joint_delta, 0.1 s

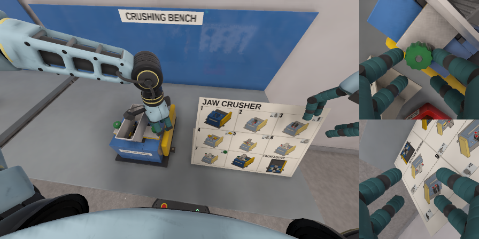R joints 144 81 -109 121 116 -115 15, 331 -333 314, 0 -1 -100, 87 49 0, 36, tips 19 -26 131, 19 26 131, -19 26 131, -19 -26 131. L joints -48 146 58 122 -63 70 109, 370 101 179, 0 0 -100, 80 60 0, 29, tips 19 21 131, 19 -25 131, -19 -21 131, -19 22 132. Torso joints 637. Camera 127 6 549, 60 5 -80, 9 -100 0

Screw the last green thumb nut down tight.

R500500500500500500500501t500500501i500500500m500500500r500501500 L500500500500500500500495t500500500i500506500m500504500r500496500
